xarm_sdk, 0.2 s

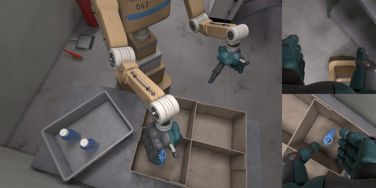R 786 -339 211, 33 -13 -93, -23 -97 5, 54, tips 0 -41 180, 43 38 184, 14 38 184, -14 38 184, -43 38 184. L 596 240 103, 26 0 -97, 0 -100 0, 156, tips 0 97 180, 43 -93 183, 14 -93 183, -14 -93 183, -43 -93 183. Camera 826 -453 953, -39 20 -90, 50 87 -2
right.set_servo_cartesian([785.9, -339.0, 211.3, 176.9, -20.7, -12.1])
right.set_gripper_position(293)
right.move_thumb(0.0, -41.3, 180.0)
right.move_index(42.7, 38.4, 183.5)
right.move_middle(14.2, 38.4, 183.5)
right.move_ring(-14.2, 38.4, 183.5)
right.move_little(-42.7, 38.4, 183.5)
left.set_servo_cartesian([595.6, 239.8, 103.0, 179.8, -15.0, 0.0])
left.set_gripper_position(850)
left.move_thumb(0.0, 96.6, 180.2)
left.move_index(42.7, -93.4, 183.4)
left.move_middle(14.2, -93.4, 183.4)
left.move_ring(-14.2, -93.4, 183.4)
left.move_little(-42.7, -93.4, 183.4)

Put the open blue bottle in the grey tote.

right.set_servo_cartesian([788.5, -339.5, 198.2, 176.9, -20.7, -12.2])
right.set_gripper_position(267)
right.move_thumb(0.0, -36.3, 180.0)
right.move_index(42.7, 35.4, 183.5)
right.move_middle(14.2, 35.4, 183.5)
right.move_ring(-14.2, 35.4, 183.5)
right.move_little(-42.7, 35.4, 183.5)
